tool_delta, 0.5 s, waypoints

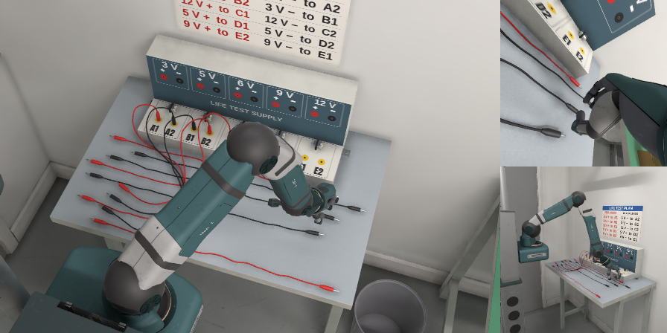R 206 1477 834, 24 96 -13, 52 -2 86, 10, tips 17 29 106, 18 65 108, 7 43 75. Base. Camera 1517, 0 83 55, 100 0 0

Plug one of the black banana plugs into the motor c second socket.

R499498524501498498499t500500500m500500500 B500500500
